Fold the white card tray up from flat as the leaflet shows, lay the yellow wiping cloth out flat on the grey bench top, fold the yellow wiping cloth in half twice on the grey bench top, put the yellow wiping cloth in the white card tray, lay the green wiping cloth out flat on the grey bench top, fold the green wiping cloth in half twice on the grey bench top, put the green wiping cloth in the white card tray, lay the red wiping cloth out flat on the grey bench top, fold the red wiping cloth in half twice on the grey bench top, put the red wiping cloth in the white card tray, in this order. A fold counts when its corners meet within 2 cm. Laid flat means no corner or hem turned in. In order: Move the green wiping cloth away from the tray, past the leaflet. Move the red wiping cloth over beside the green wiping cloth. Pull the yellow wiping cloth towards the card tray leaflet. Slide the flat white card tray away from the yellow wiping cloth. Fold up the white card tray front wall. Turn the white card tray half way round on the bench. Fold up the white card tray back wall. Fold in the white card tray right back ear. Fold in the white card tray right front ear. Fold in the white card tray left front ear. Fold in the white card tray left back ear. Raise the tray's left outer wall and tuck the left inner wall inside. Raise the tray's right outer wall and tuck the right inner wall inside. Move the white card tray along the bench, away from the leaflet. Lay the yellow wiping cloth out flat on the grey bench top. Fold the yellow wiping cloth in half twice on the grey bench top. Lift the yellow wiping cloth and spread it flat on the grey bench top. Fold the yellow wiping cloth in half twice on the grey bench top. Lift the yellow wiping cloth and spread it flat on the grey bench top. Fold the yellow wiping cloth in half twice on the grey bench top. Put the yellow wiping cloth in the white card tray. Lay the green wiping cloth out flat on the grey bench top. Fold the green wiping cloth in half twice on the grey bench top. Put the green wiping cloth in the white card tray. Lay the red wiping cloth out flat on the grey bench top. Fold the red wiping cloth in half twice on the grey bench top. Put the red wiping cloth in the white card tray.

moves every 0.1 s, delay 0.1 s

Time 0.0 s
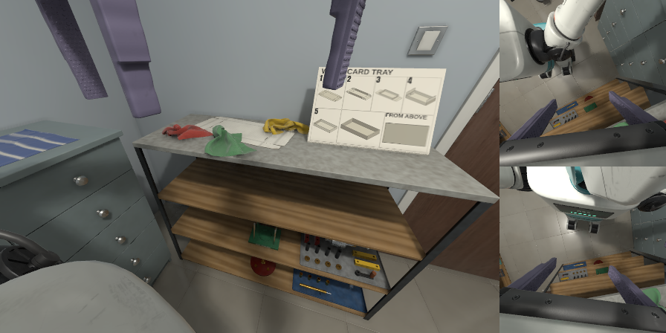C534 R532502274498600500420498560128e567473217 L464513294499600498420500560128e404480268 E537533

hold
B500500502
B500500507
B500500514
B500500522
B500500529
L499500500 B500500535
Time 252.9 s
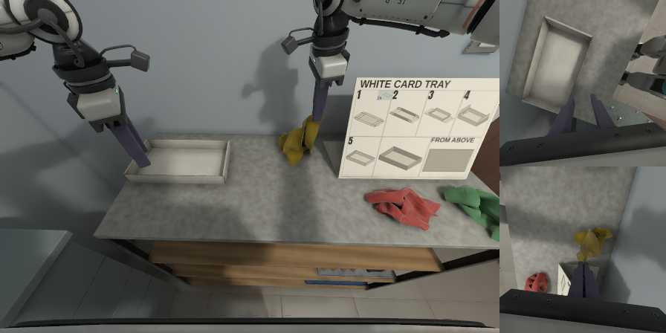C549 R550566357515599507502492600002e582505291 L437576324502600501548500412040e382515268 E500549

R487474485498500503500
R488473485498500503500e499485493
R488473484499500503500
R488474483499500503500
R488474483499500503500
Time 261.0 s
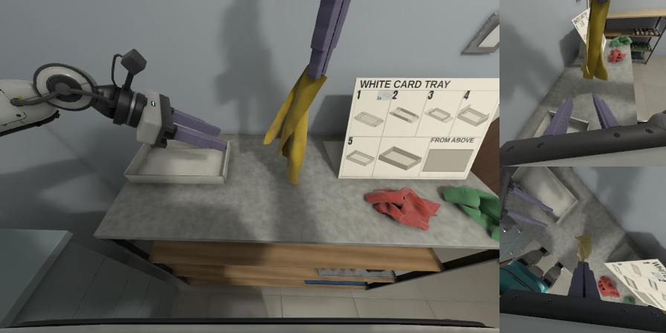C549 R532527329501600502583498556002e582482276 L487567335577557530536499407050e376532263 E500549

R500500501500512500500 L521496505505501489500
R500500501500513500500 L521494505505501489500
R500500500500513500500 L521494504505502488500
R500500499500511500500 L519496504505502489500
R500500500500507500500 L511498503503501493500
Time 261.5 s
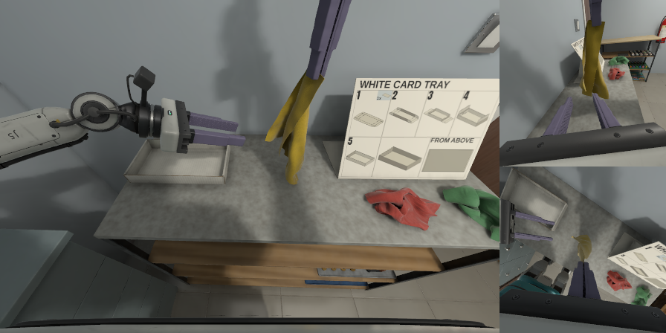C549 R532527329502600502594498535002e581481276 L498564337588536531533501406050e378539266 E500549

hold
hold
hold
L500500500
hold
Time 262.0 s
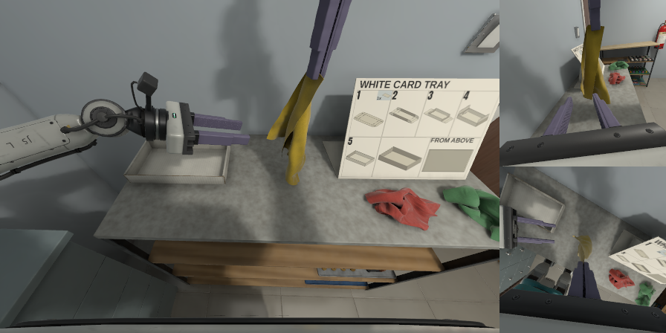C549 R532527329502600502595498531002e581481275 L500563338589532531533501406050e379542266 E500549

hold
hold
hold
hold
hold
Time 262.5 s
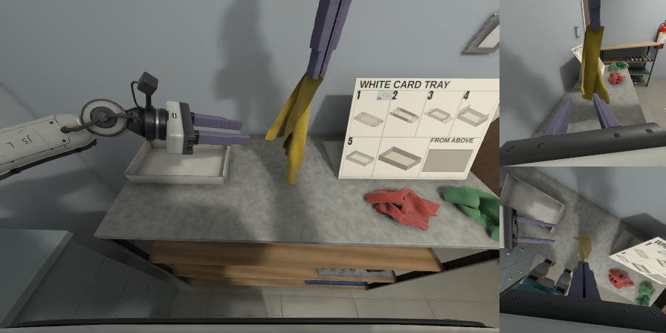C549 R532527329502600502595498532002e581481275 L500563338589532531533501406050e379542266 E500549

hold
hold
hold
hold
hold
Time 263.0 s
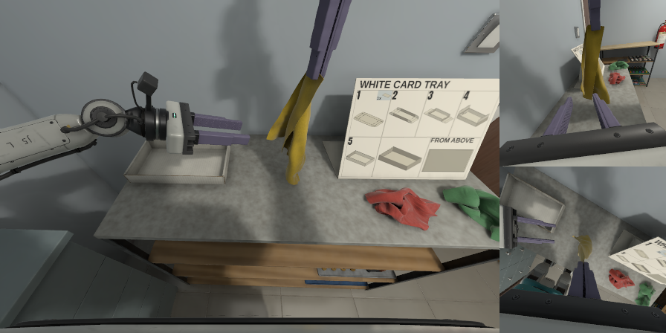C549 R532527329502600502595498532002e581481275 L500563338589532531533501406050e379542266 E500549

hold
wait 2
L517506504
L532512509500500500495
L535514510
R501500500 L529512509
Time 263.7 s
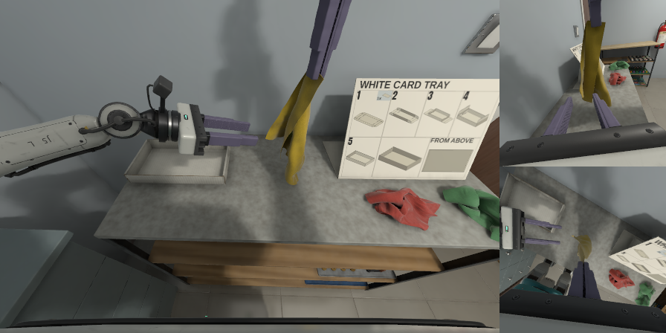C549 R532527329502600502595498532002e581481276 L507565340590532531533501405050e384543272 E500549

L524509508500499500505
L519506507500499500490
L513504505e511494510
L507502503
L503501501
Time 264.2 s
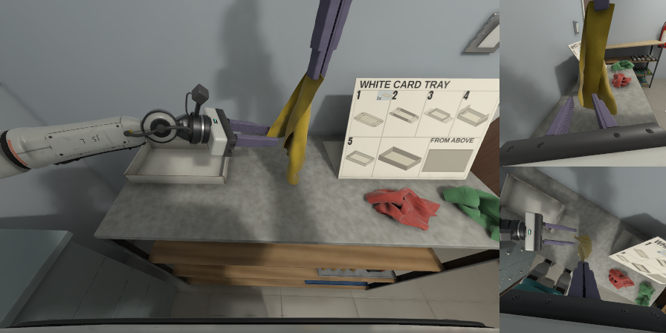C549 R532527329502600502595498532002e581481275 L519570343589532532533501406042e393542281 E500549

hold
hold
L500499500500500500460
hold
L500500500
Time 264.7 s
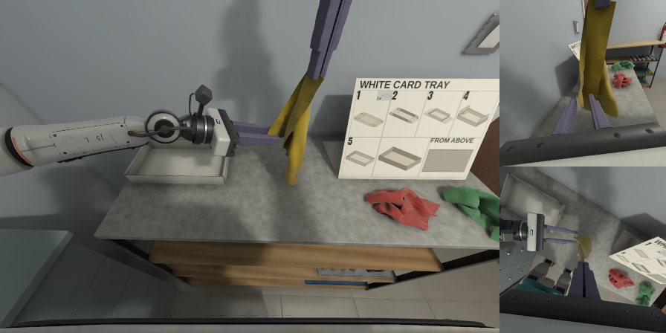C549 R532527329502600502595498532002e581481275 L520570344589532532533501406019e394541282 E500549

hold
hold
hold
hold
hold
R502501504502495499500 L497496502501501504500
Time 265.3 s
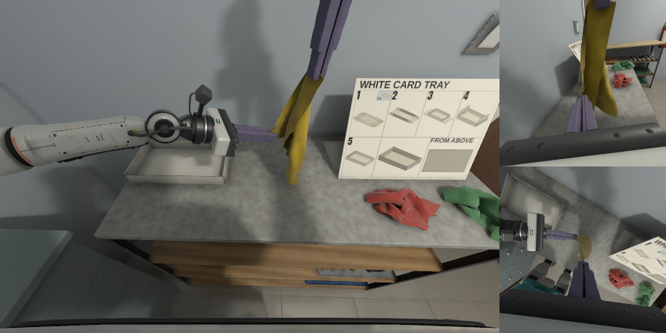C549 R532527329502600502595498532002e581481275 L520570344589532532533501406002e394541282 E500549

R505503508503490498500 L495492505502501509500
R507504509503488498500 L494490505502501511500
R508505510503488498500 L494490505501502510500
R507505509503487498500 L494489505501502510500
R507505509503487498500 L494489506502502510500
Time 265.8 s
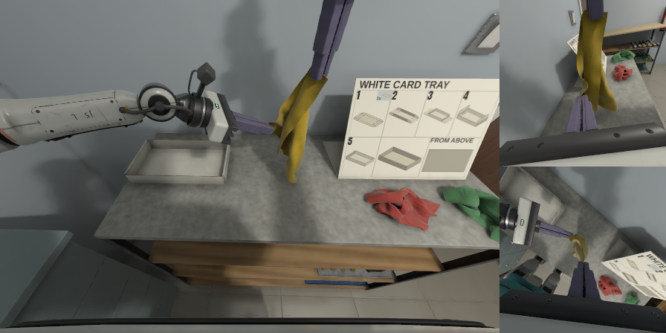C549 R535529333504600507587493549002e582482276 L517566346584545530530508405002e395533283 E500549

R507505510503488498500 L494490506502501510500
R507505510503488498500 L495490506502501510500
R507505510503488497500 L494490507502501511500
R507505509503488497500 L494490506502502511500
R507505509503488498500e505501498 L494490505502502510500
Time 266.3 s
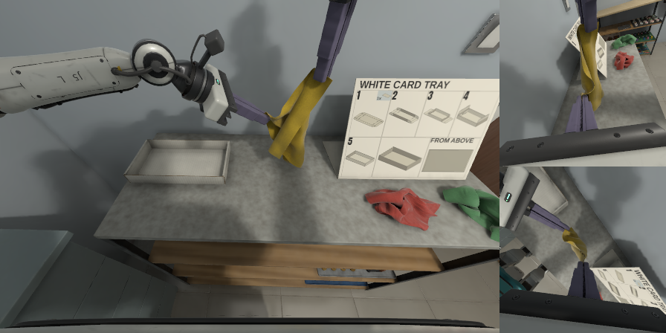C549 R539532339506599514573486567002e585484277 L514561349575559530525517405002e399523285 E500549

R507505510504488498500 L494489505502501510500
R506504510504488498500 L493489506502501510500
R506504510503488498500 L493489506502502510500
R506505510503488498500 L493489506501502510500
R506505510503488498500 L494489506502501510500
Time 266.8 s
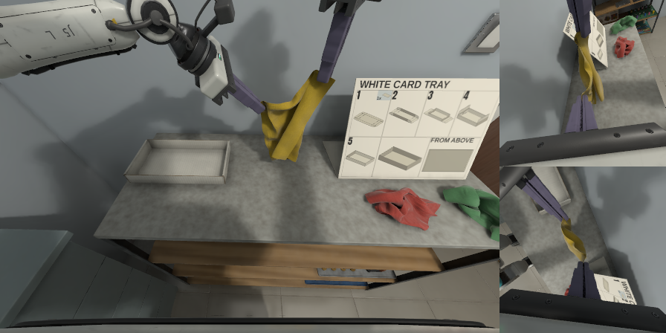C549 R542534344506598521555479581002e588485277 L511555352564571530518524405002e404515286 E500549

R507504509503488498500 L493490506502501510500
R507503509503488498500 L493491506502501510500
R507504510503488498500 L493490506502501510500
R507504510503488497500 L493490506502502511500
R507504510503487497500 L493489506502502510500
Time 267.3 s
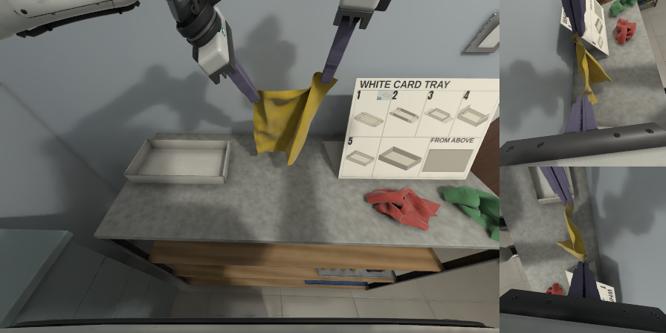C549 R546536349504596528534472590002e592488277 L508550355550581531511530405002e411507287 E500549

R506504509503487498500 L493489506502501510500
R506505509503488498500 L493489506502501510500
R507505509503488498500 L494488506502502510500
R506505509503488498500 L493488507502502510500
R505504509503489498500 L493489507502501510500
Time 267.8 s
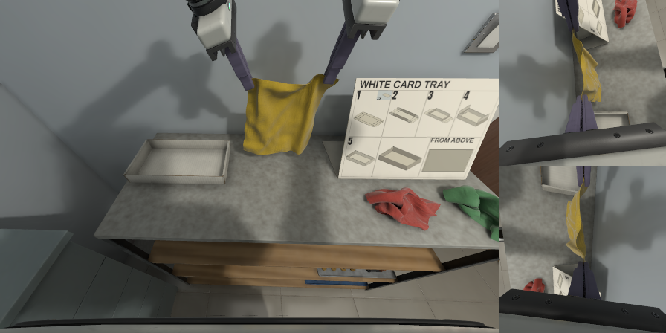C549 R549539354501594534511466593002e596491277 L504544358535588532501534406002e420501288 E500549

R502502505502493499500 L496494504
L499498501500500502500
hold
hold
R501500500
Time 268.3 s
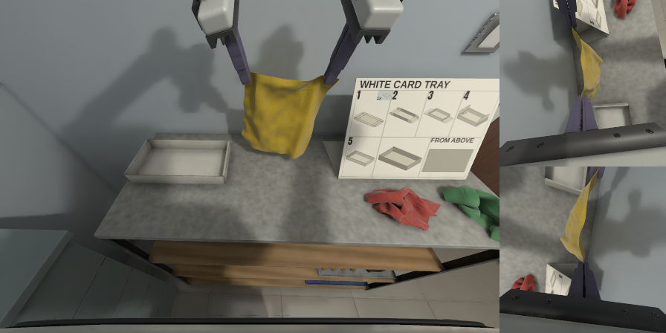C549 R550540356499593536503464593002e598493277 L503542360529590533498535406002e425498288 E500549

hold
hold
R501500499
hold
hold
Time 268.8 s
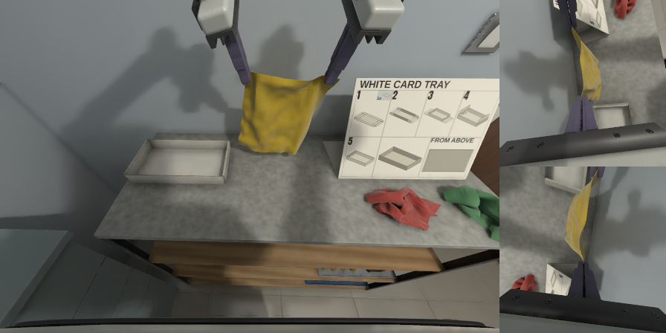C549 R550540356499593536503464593002e598493277 L503542360529590533498535406002e425498288 E500549

hold
hold
hold
hold
hold
